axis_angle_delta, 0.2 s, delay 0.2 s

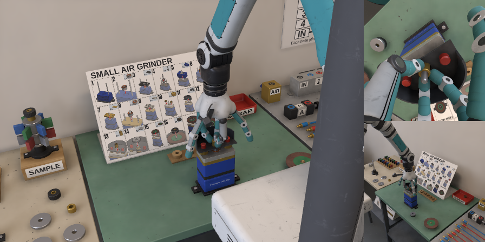R 524 30 161, 0 0 -100, 100 -2 0, 13, tips 0 -14 146, 89 -29 145, 8 12 146, -9 12 146, -89 -29 145. Base. Camera -272 417 775, 80 -29 -53, -37 -93 -5

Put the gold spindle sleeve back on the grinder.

position: 0.0 0.0 0.0; gripper: 1.4; thumb: 0.0 -0.1 0.0; index: 0.0 0.0 0.0; middle: 0.0 0.1 0.0; ring: 0.0 0.1 0.0; little: 0.0 0.0 0.0
